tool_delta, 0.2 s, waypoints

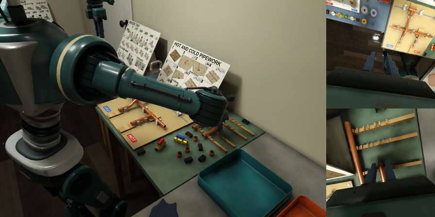R 251 647 780, 31 93 21, 57 0 -82, 24. L -296 320 1059, 0 100 0, 57 0 -82, 30. Base. Camera 683, 0 58 82, 100 -1 0

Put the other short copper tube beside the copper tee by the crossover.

R498499512 L500500499500500499500 B500500500
